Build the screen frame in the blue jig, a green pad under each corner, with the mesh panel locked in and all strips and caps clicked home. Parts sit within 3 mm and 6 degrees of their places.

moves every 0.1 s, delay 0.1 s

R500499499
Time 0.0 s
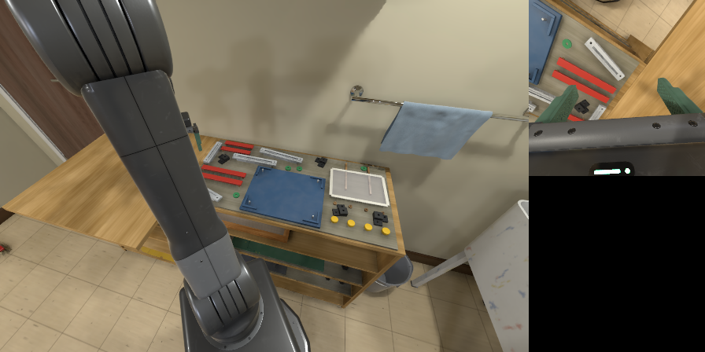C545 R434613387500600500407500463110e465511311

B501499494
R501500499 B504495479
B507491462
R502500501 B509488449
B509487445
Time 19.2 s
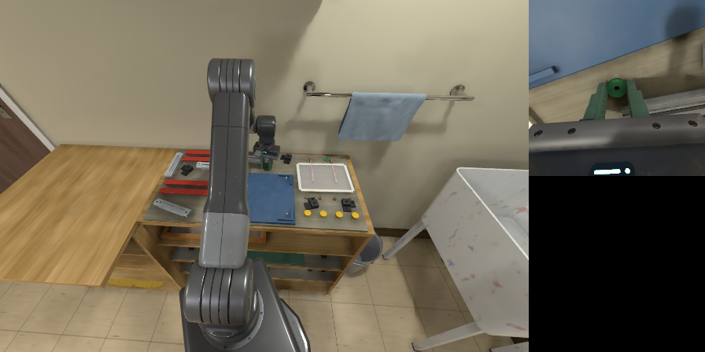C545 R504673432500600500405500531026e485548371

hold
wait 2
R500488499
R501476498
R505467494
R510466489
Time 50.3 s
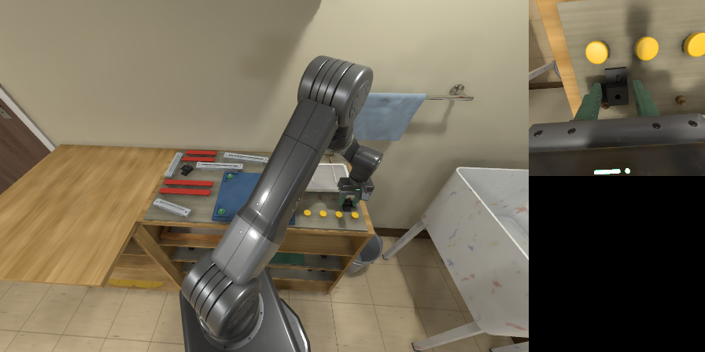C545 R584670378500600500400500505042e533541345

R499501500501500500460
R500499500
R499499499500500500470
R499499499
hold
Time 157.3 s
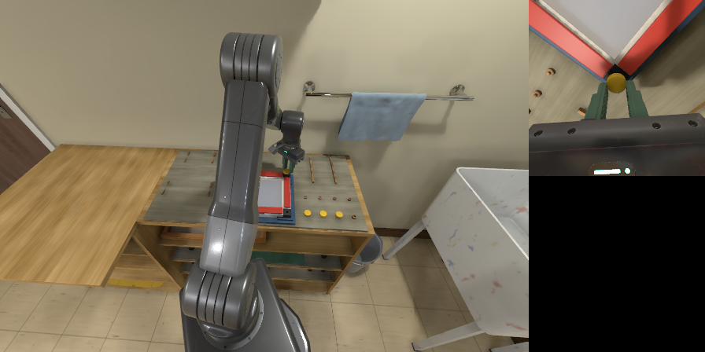C545 R527658414500600500434500575024e497534356

R501502499491500510500
R500501498491500510500
R499500498491500510500
R499500499491500510500
R500500499491500510500
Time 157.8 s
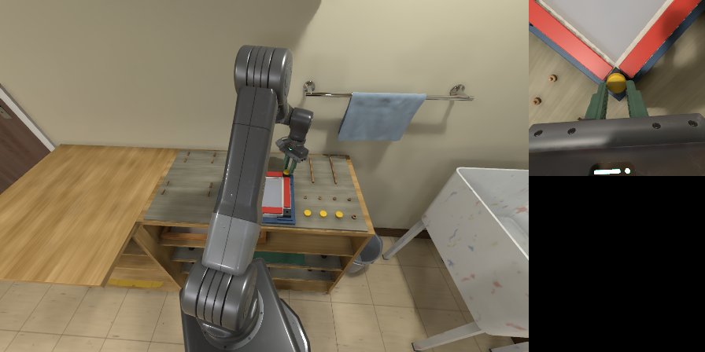C545 R527659413483597485434500575024e503541362

R500500499492500509500
R500500499495500505500
R500500499498500502500
R499499499
hold
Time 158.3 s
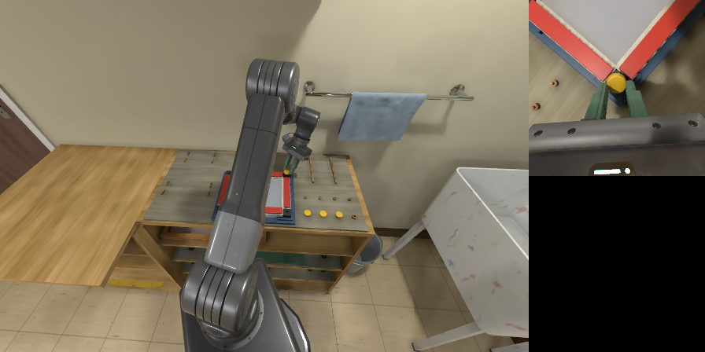C545 R527659413472592473433501575024e507548366

hold
R500504499
R500509499
R499509500
R499505500
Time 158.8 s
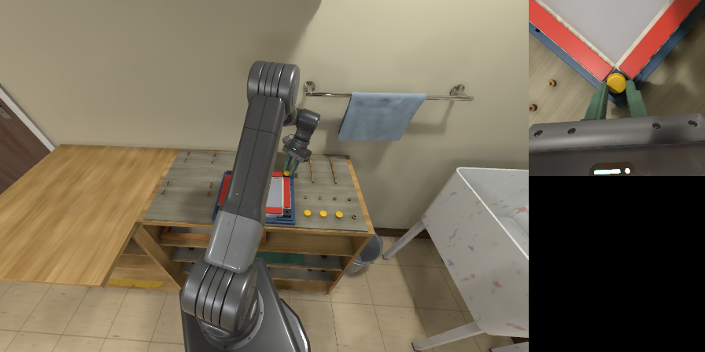C545 R527662414471592473433501575024e507549367

R499505499
R499507499
R499508499
R499510498
hold
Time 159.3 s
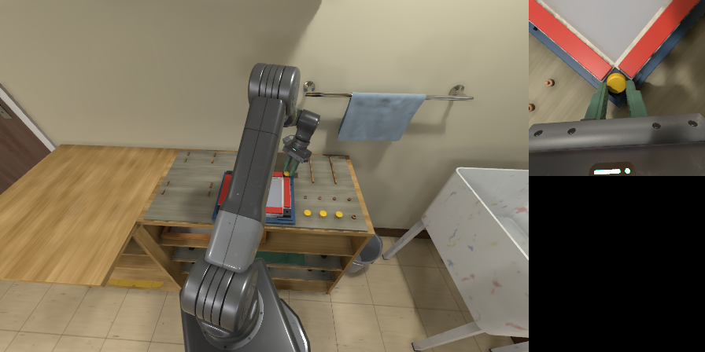C545 R527663414471592473433501575025e508550369

hold
hold
R499500498
R499494498500500500500
R499493498
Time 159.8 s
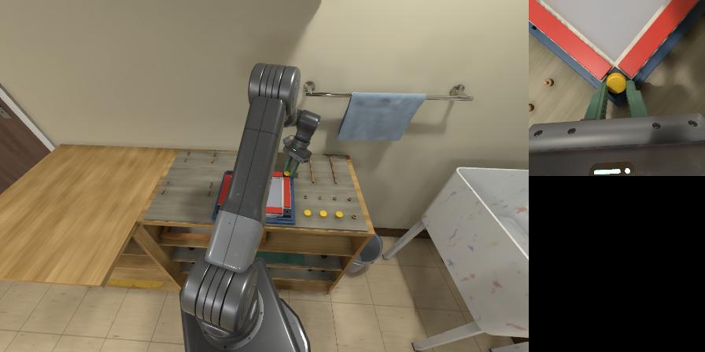C545 R527663414471592473434501575025e508550368

R498495498501500499500
hold
R499498498
hold
hold
hold
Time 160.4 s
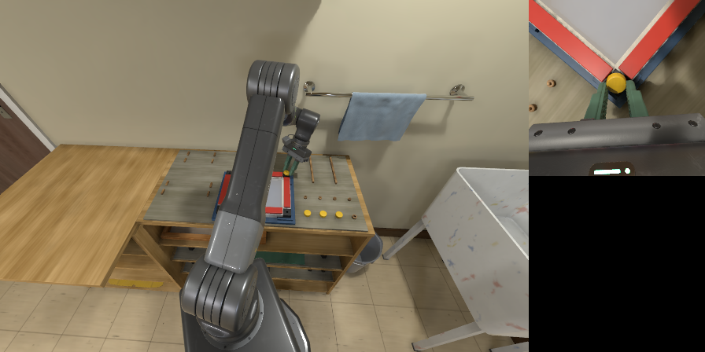C545 R527661413472592474434501575025e507549367

R500502499
R501505499
R500505499
R499504500
R499505500
R499506500
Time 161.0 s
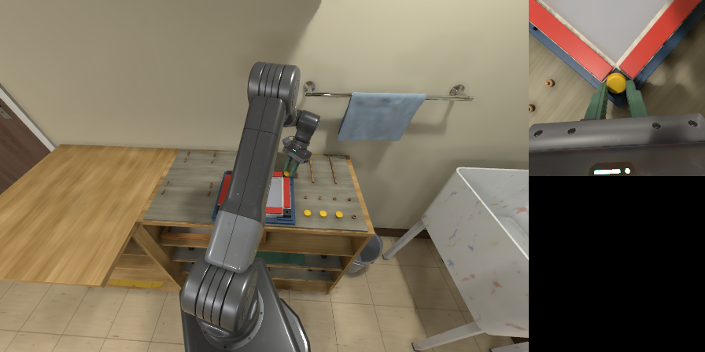C545 R527663414471592474433501575025e508550368

R499507499
R499508499
hold
hold
hold
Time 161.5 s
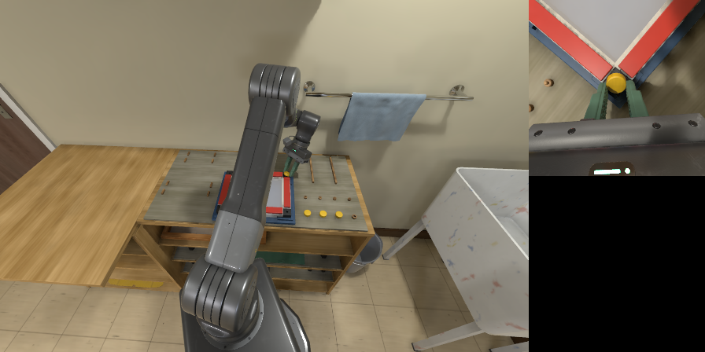C545 R527663414471592473433500575025e508551369

R499500498500500500500
R500494499
R499493498501500499500
R498495498502500499500
hold
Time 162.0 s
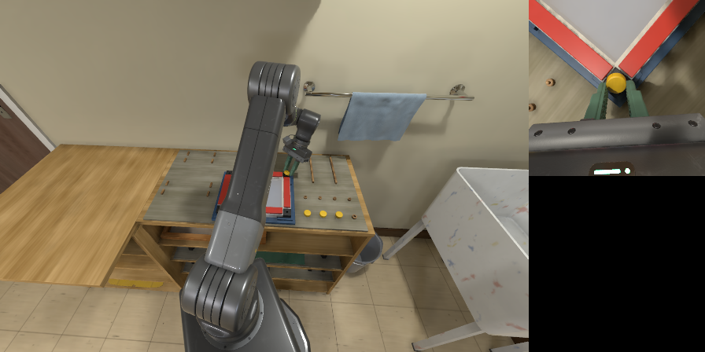C545 R527662414471592474434500575025e508549367

hold
hold
R500501499
R499503499501500499500
R499505499
R499505498
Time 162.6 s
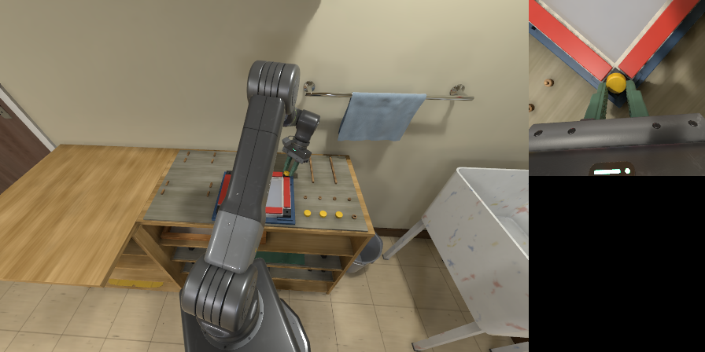C545 R527663414472593475434500575025e507549367

R499505498
R499506498
R499508498
R499510498
hold
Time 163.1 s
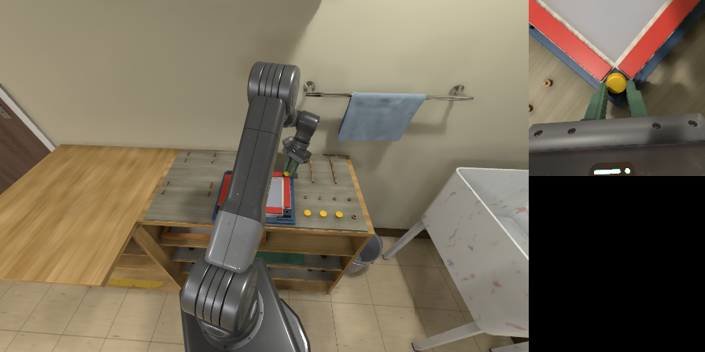C545 R527663414471593475434499575025e508550368

hold
hold
R500501498500500500500
R500495499
R500494499501500499500
R499495498503500498500
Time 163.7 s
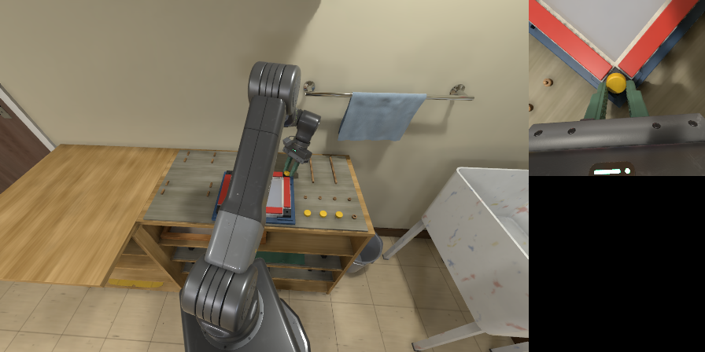C545 R527662414471592475434499575025e508549367

hold
hold
hold
R500501500
R500503500500501501500
R500505500
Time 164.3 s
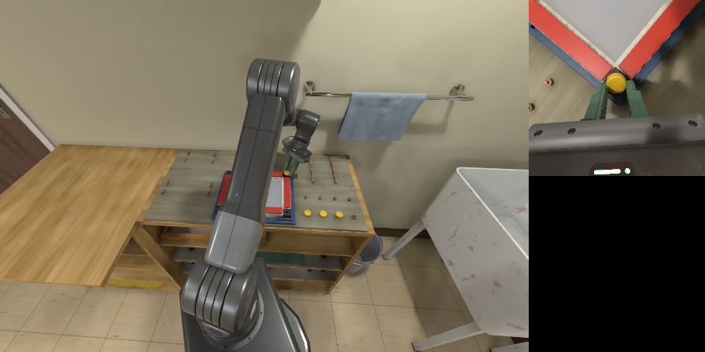C545 R527662414473593477434499575025e507548366

R499505499
R499504499
R499506498
R499508498
R499510498
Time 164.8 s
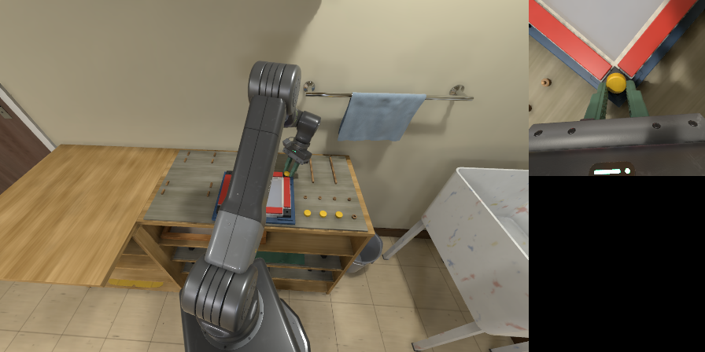C545 R528664414471593477434498575025e508549368

hold
hold
hold
R499499499
hold
